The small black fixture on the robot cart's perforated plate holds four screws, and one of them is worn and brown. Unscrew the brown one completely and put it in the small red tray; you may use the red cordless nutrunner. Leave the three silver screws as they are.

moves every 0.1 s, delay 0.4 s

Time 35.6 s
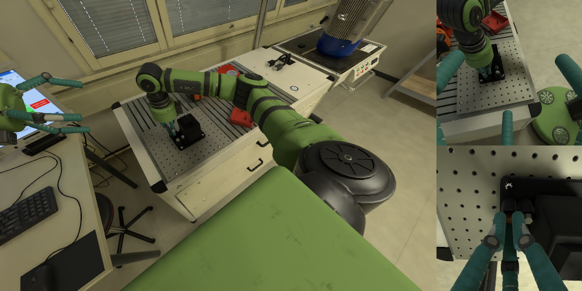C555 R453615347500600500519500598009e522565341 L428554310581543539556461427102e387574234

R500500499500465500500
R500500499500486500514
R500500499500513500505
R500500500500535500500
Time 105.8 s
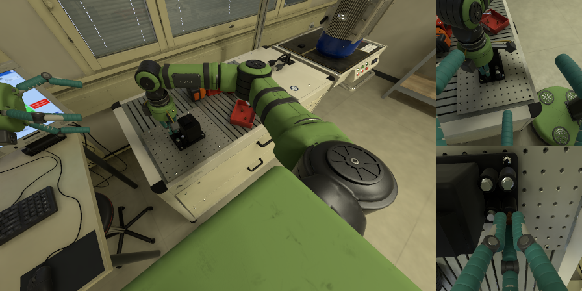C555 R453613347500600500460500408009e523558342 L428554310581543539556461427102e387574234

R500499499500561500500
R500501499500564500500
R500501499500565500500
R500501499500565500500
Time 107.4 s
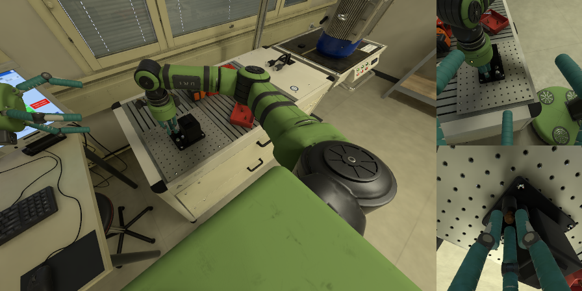C555 R453613347500600500491500600018e522562342 L428554310581543539556461427102e387574234

R500500500500565500500
R500501500500565500500
R500500500500565500500
R500500499500565500500
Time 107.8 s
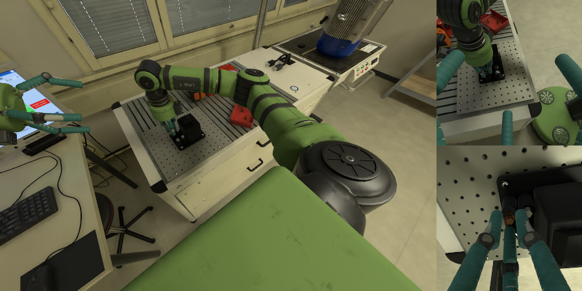C555 R453613347500600500566500576018e522563341 L428554310581543539556461427102e387574234

R500500499500565500500
R500501500500565500500
R500501501500565500500
R500500501500562500500
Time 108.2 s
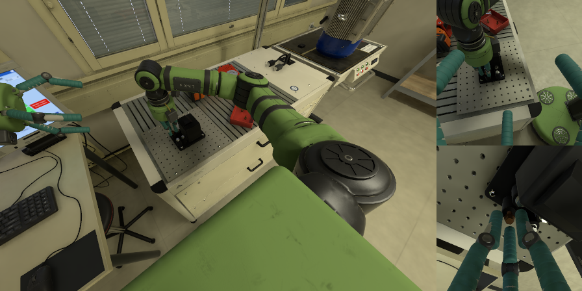C555 R453613347500600500600500505018e522565341 L428554310581543539556461427102e387574234

R501500500500543500500
R501500500500518500482
R500500500500484500500
R499500500500458500500
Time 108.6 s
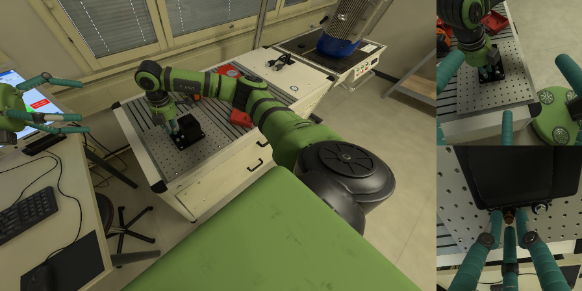C555 R453613347500600500574500432018e522568340 L428554310581543539556461427102e387574234

R500500500500441500500
R500499500500436500500
R501499500500435500500
R500499499500435500500
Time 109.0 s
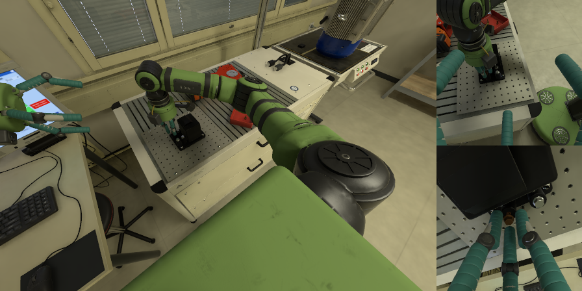C555 R453614347500600500577500436018e522567340 L428554310581543539556461427102e387574234

R500499499500435500500
R501498499500435500500
R501498499500435500500
R500498499500435500500
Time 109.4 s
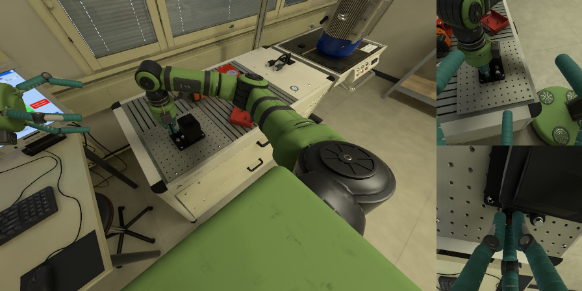C555 R453614347500600500600500509009e522565341 L428554310581543539556461427102e387574234

R500498499500435500500
R500498499500435500500
R500498499500435500500
R500498499500434500500
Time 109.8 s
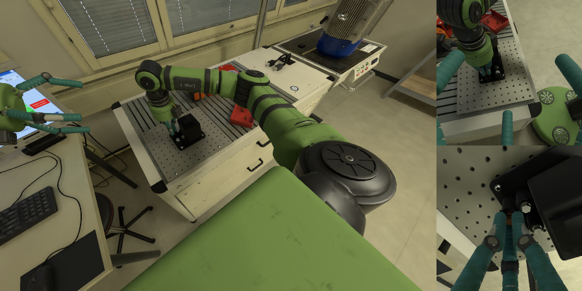C555 R453613347500600500562500578009e523563341 L428554310581543539556461427102e387574234

R500498499500434500500
R500497499500435500500
R500497500500435500500
R500497500500435500500
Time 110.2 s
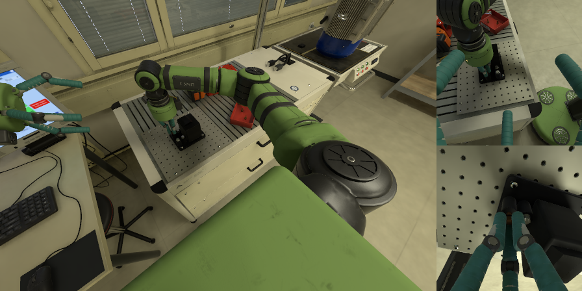C555 R453613347500600500487500599009e522562341 L428554310581543539556461427102e387574234

R500497500500435501500
R500498500500435501500
R500498500500435500500
R500498500500435500500
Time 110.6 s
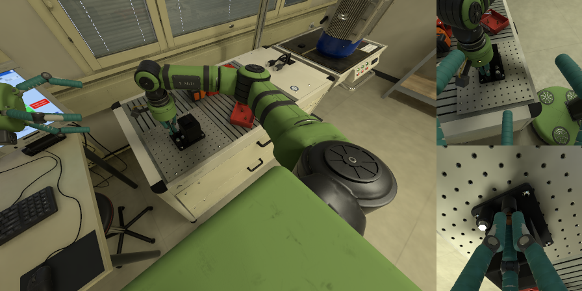C555 R453613347500600500419500559009e522560342 L428554310581543539556461427102e387574234

R500498500500435500500
R501497500500435500500
R500497500500435500500
R500497500500438500500
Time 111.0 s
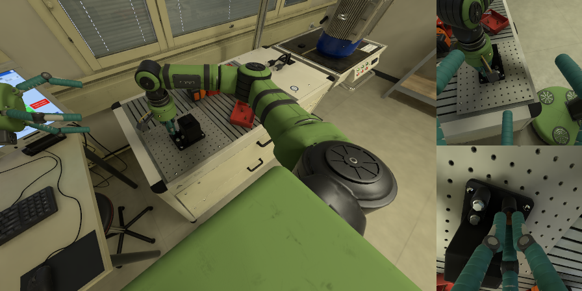C555 R453613347500600500401500483009e523559342 L428554310581543539556461427102e387574234

R500497500500457500500
R500497500500478500500
hold
hold
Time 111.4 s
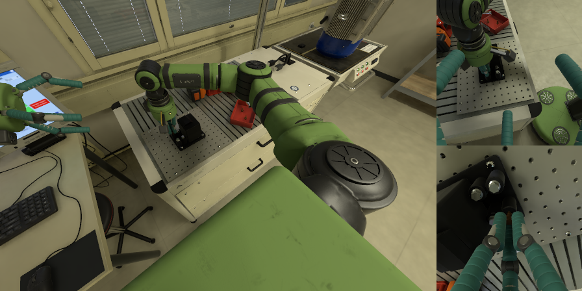C555 R453613347500600500443500418009e523558342 L428554310581543539556461427102e387574234

hold
R500500500
hold
hold
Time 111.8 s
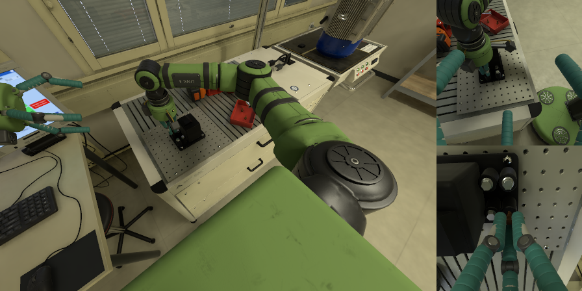C555 R453613347500600499460500408009e523558342 L428554310581543539556461427102e387574234

hold
R500499500500522500515
R500498500500545500509
R500498499500561500500
R501500499500564500500
R501501500500565500500
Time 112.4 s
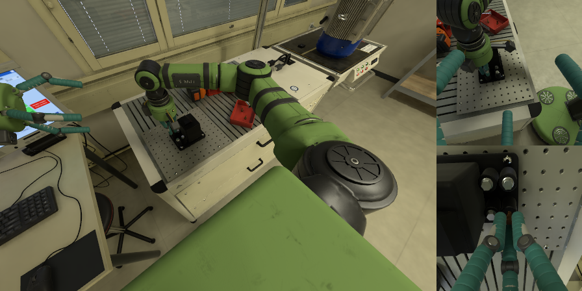C555 R453613347500600500459500409009e523558342 L428554310581543539556461427102e387574234

R501501500500565500500
R500500500500565500500
R500500500500565500500
R500500500500565500500
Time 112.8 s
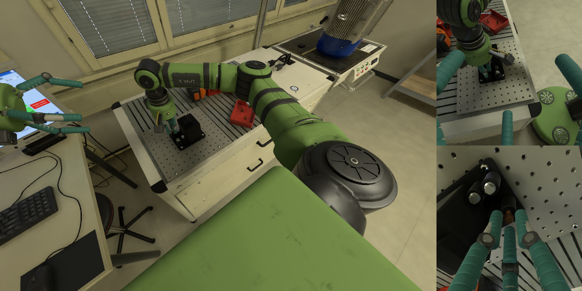C555 R453613347500600500409500458018e523559342 L428554310581543539556461427102e387574234

R500500500500565500500
R500500500500565500500
R500500500500565500500
R500500500500565500500
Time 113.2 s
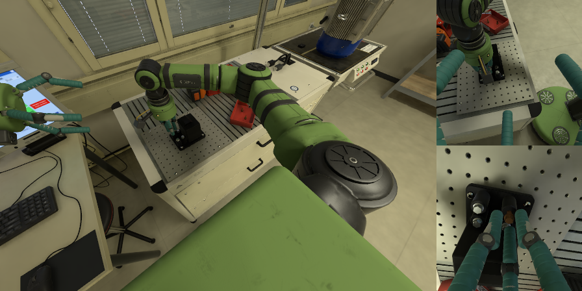C555 R453613347500600500407500536018e523560342 L428554310581543539556461427102e387574234

R500500500500565500500
R500500499500565500500
R500500499500565500500
R500500500500565500500
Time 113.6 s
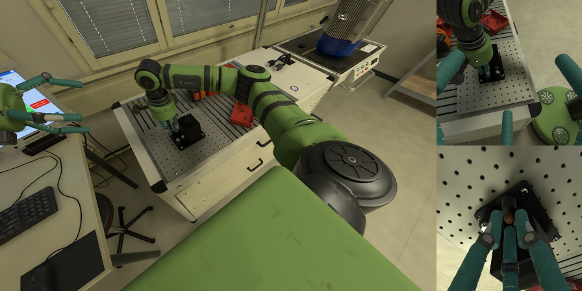C555 R453613347500600500462500592018e523561342 L428554310581543539556461427102e387574234

R499500500500565500500
R500501500500565500500
R500501499500565500500
R500501500500565500500
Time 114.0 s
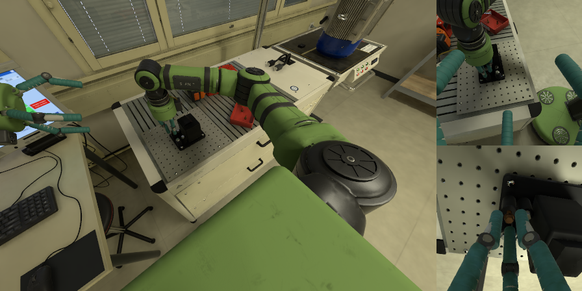C555 R453613347500600500540500592018e522563341 L428554310581543539556461427102e387574234

R500500500500565500500
R501501500500566500500
R500500500500566500500
R500500500500565500500
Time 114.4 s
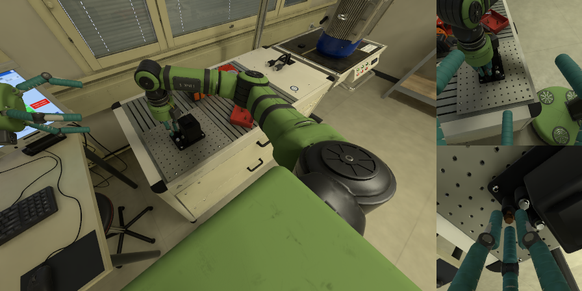C555 R453613347500600500594500535018e522565341 L428554310581543539556461427102e387574234

R500500500500561500500
R500500500500543500500
R500500500500518500482
R500500500500484500500
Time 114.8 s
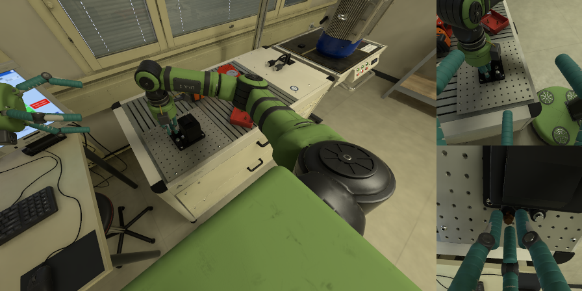C555 R453613347500600500590500456018e522567340 L428554310581543539556461427102e387574234

R500500500500457500500
R501500499499441500500
R501500499500436500500
R501500499500435500500
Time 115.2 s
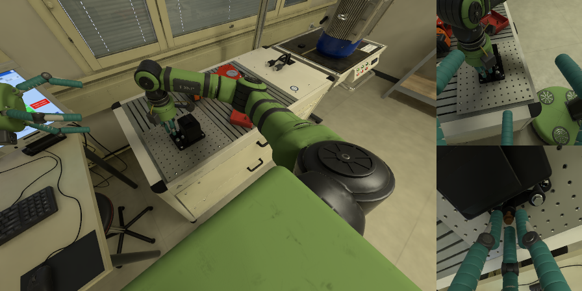C555 R453613347500600500562500421014e522568340 L428554310581543539556461427102e387574234

R501500499500435500500
R500499499500435500500
R500499499500434500500
R500499499500434500500
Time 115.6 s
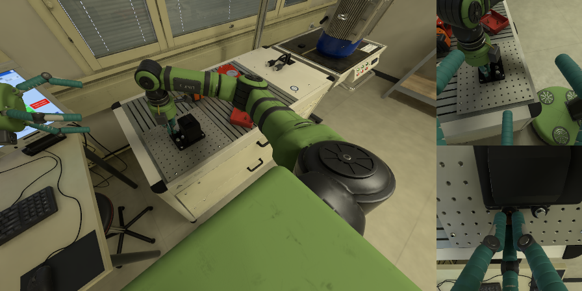C555 R453613347500600500598500479009e522566341 L428554310581543539556461427102e387574234

R500499499500435500500
R501499499500435500500
R501499499500435500500
R500499499500435500500
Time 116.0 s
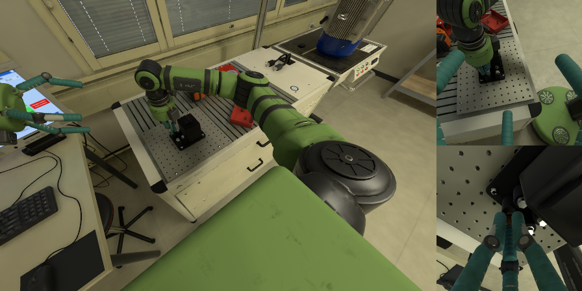C555 R453613347500600500583500556009e522564341 L428554310581543539556461427102e387574234

R500499500500435500500
R500499499500435500500
R500499499500434500500
R500499499500434500500
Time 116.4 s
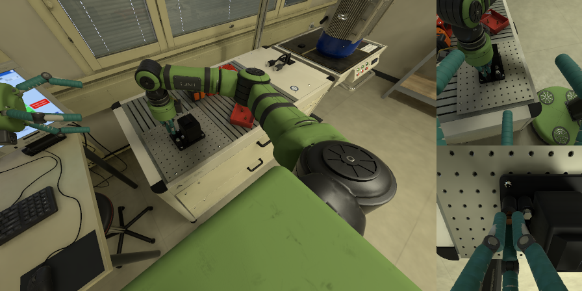C555 R453613347500600500517500599009e523562341 L428554310581543539556461427102e387574234

R500499499500435500500
R500499499500435500500
R500499500500435500500
R500498500500435500500
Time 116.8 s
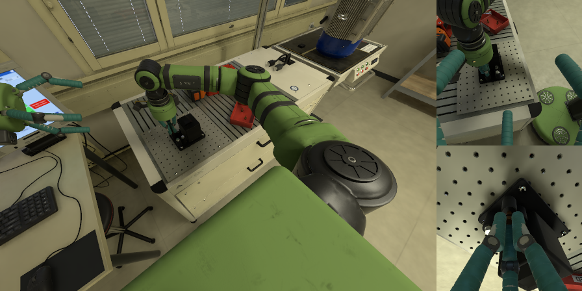C555 R453613347500600500440500580009e523560342 L428554310581543539556461427102e387574234

R500498500500435500500
R500498500500435500500
R500498500500435500500
R500498500500435500500
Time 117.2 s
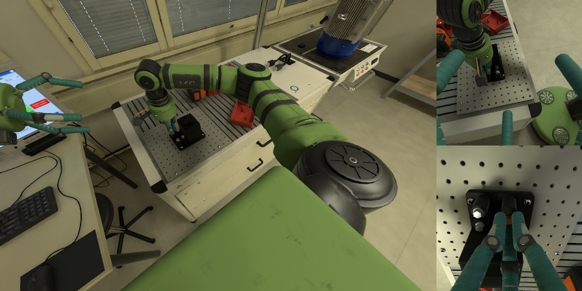C555 R453613347500600500401500513009e523559342 L428554310581543539556461427102e387574234

R501498500500438500500
R501498500500457500500
R501498500500478500500
hold
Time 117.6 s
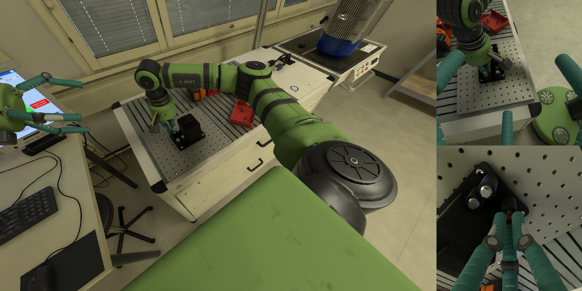C555 R453613347500600500422500437009e523558342 L428554310581543539556461427102e387574234

hold
hold
R501500500
hold
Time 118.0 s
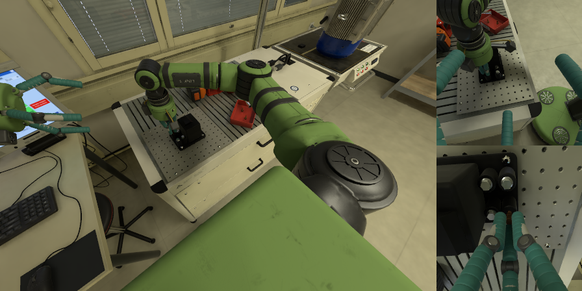C555 R453613347500600500460500408009e523558342 L428554310581543539556461427102e387574234

hold
hold
R500500500
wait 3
R500500500500504500514
R500499500500522500509
R500498500500544500500
R500499499500558500500
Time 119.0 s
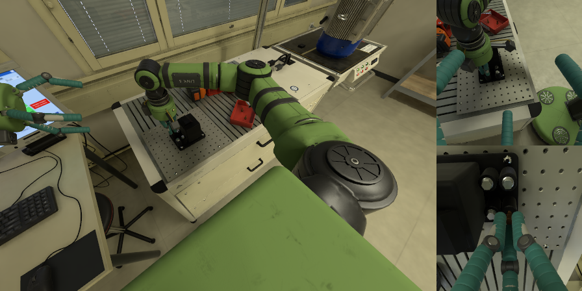C555 R453613347500600500460500408009e523558342 L428554310581543539556461427102e387574234

R500499499500564500500
R500500499500565500500
R500500500500565500500
R500500500500565500500
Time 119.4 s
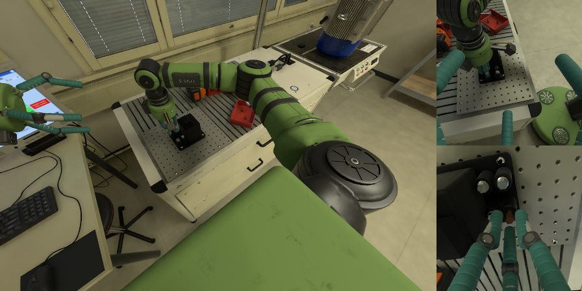C555 R453613347500600500432500426018e523558342 L428554310581543539556461427102e387574234

R500500500500565500500
R500501500500565500500
R500501500500565500500
R499501500500565500500
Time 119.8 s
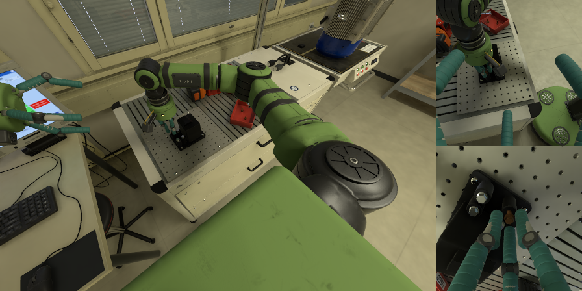C555 R453613347500600500400500497018e523559342 L428554310581543539556461427102e387574234

R499500500500565500500
R500500500500565500500
R500500500500565500500
R500500500500565500500
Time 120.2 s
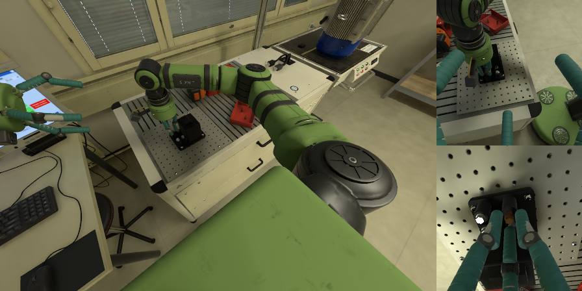C555 R453613347500600500429500570018e523561342 L428554310581543539556461427102e387574234

R500500500500565500500
R500500500500565500500
R500500500500565500500
R500500500500565500500
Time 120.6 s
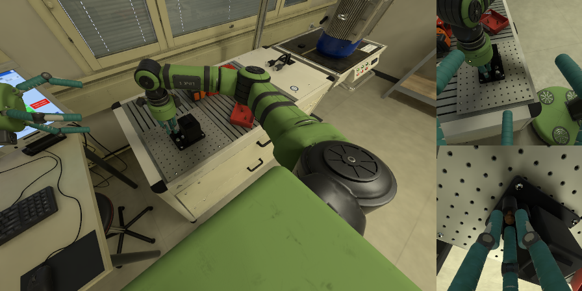C555 R453613347500600500501500600018e522562342 L428554310581543539556461427102e387574234

R501501500500565500500
R500500500500565500500
R500500500499565500500
R500500500499565500500
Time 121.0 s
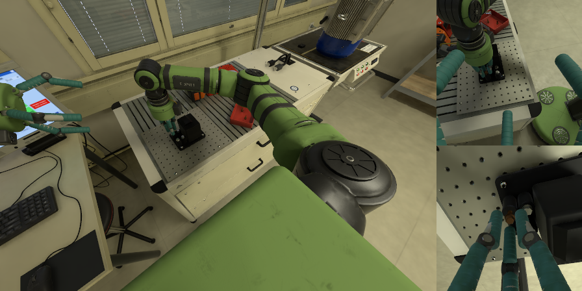C555 R453613347500600500573500569018e522564341 L428554310581543539556461427102e387574234

R500501500500566500500
R500501500500565500500
R500500500500561500500
R500500500500543500500
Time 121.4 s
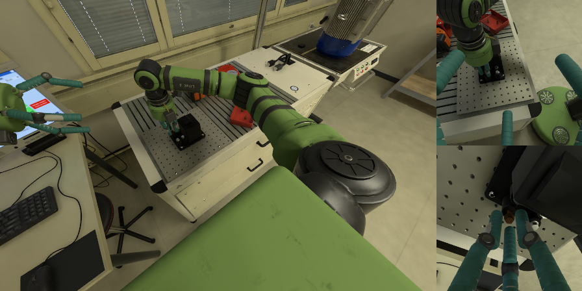C555 R453613347500600500600500495018e522566341 L428554310581543539556461427102e387574234

R500500500500518500482
R500500500500484500500
R500500499500457500500
R499500499500441500500
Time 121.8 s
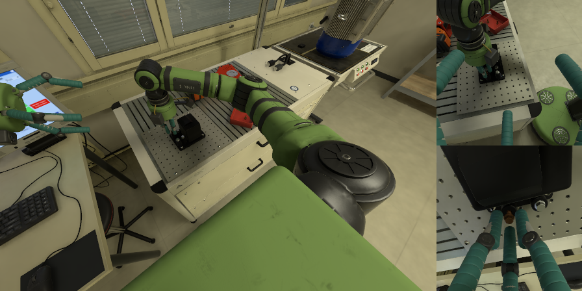C555 R453613347500600500568500427018e522568340 L428554310581543539556461427102e387574234

R499500499500436500500
R499500499500435500500
R500500499500435500500
R500499499500435500500
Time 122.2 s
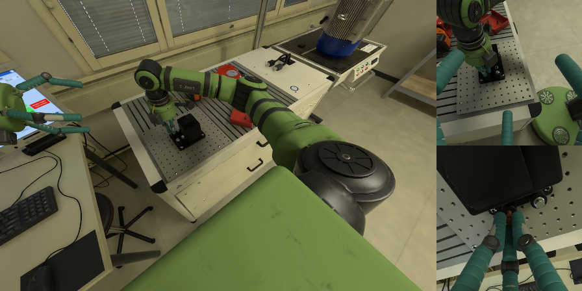C555 R453613347500600500582500443009e522567340 L428554310581543539556461427102e387574234

R500499499500435500500
R500499499500435500500
R500499499500435500500
R500499499500435500500
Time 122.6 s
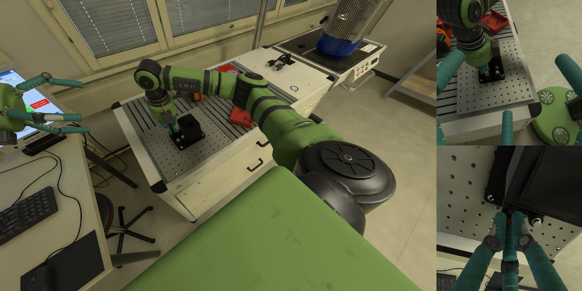C555 R453613347500600500598500519009e522564341 L428554310581543539556461427102e387574234

R500499499500434500500
R500499499500434500500
R500499499500435500500
R500499499500435500500
